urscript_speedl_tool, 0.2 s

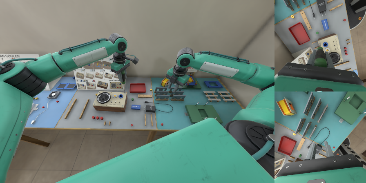R 221 425 396, 0 100 -1, 64 0 -77, 30. L -92 382 446, -1 100 -1, -56 -1 -83, 29. Base. Head -20 49. Camera 613, 0 75 66, 100 0 0

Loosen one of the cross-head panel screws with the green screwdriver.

speedl(in_tool([0.000, 0.000, 0.000, 0.00, 0.00, 0.00]), a=5) # right
rq_move(186) # right
speedl(in_tool([-0.002, 0.001, 0.003, 0.00, -0.02, 2.18]), a=5) # left
rq_move(255) # left
set_base([0.000, 0.000, 0.00])
set_head([0.00, 0.00])
